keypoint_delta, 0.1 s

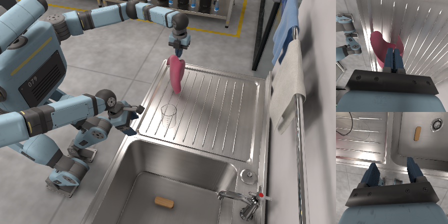R -141 788 598, 45 89 4, -4 6 -100, 68. L 59 754 1027, 0 100 0, 94 0 -35, 2. Camera 1831, 0 76 65, 100 0 0

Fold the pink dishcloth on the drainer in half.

R485505554512485514532486515 L499480495497500504503500495
